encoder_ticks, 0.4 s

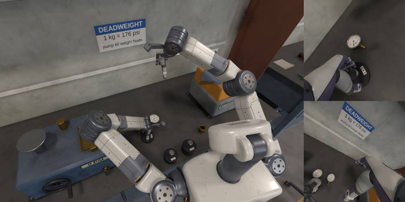R joints 131 -7 -78 50 -94 101 -123, 537 103 1398, 0 0 -100, 100 0 0, 96, tips 15 -12 123, 21 106 124, 4 106 125, -13 107 122, -28 104 102. L joints -58 142 34 120 65 -40 81, 487 187 919, -20 3 -98, -97 16 21, 50, tips 15 -14 124, 21 -79 125, 4 -79 125, -12 -80 122, -27 -82 109. Torso joints 707. Base. Camera -92 310 1854, 68 -18 -72, -24 -97 1
3539,1971,1162,2620,974,3203,649,96,15,-12,123,21,106,124,4,106,125,-13,107,122,-28,104,102,1386,3659,2441,3408,2783,1596,2969,50,15,-14,124,21,-79,125,4,-79,125,-12,-80,122,-27,-82,109,707,0,0,2048

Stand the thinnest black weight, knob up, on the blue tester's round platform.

3538,1968,1161,2614,974,3201,646,96,15,-12,123,21,106,124,4,106,125,-13,107,122,-28,104,102,1372,3661,2440,3402,2767,1599,2979,50,15,-15,124,21,-79,125,4,-79,125,-12,-80,122,-27,-82,109,707,0,0,2048
